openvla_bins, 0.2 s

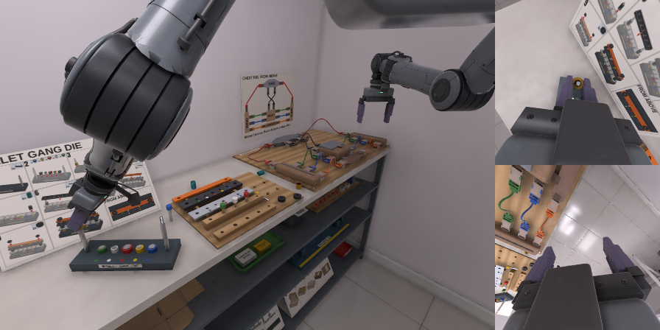R 506 -183 971, 2 92 40, 100 1 -8, 94. L -428 143 610, -60 73 32, 0 -40 91, 20. Base. Camera 490, -2 -92 -40

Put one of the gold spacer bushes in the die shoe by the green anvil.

128 128 128 128 128 128 255 128 134 131 128 128 128 1 128 128 128
